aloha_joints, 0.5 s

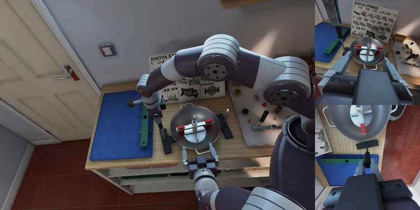R joints 4 53 6 72 0 49 149, 570 -229 246, 0 0 -100, -44 90 0, 21. L joints -26 12 86 69 -50 -57 11, 381 -131 228, 29 -87 -40, -95 -32 0, 94. Torso joints 910. Base. Camera 338 150 937, 30 -52 -80, -95 -27 -18
[-0.458, 0.208, 1.495, 1.202, -0.881, -1.000, 0.194, 1.00, 0.077, 0.922, 0.109, 1.253, -0.001, 0.852, 2.606, 0.22, 0.910, 0.000, 0.000, 0.000]

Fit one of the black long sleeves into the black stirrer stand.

[-0.458, 0.209, 1.495, 1.201, -0.881, -1.000, 0.194, 1.00, 0.076, 0.940, 0.116, 1.246, -0.001, 0.833, 2.606, 0.00, 0.910, 0.000, 0.000, 0.000]
